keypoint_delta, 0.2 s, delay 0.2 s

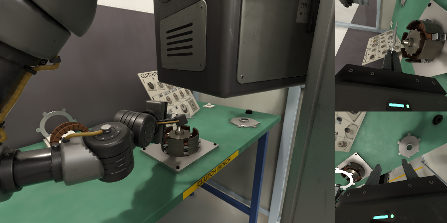R 257 86 811, 0 100 0, 90 0 43, 58. L -7 186 548, 34 20 92, -12 98 -17, 2. Base. Camera 328, -1 29 96, 100 4 0

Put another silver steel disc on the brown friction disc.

R500500500 L530538482489489507486497505 B500500500
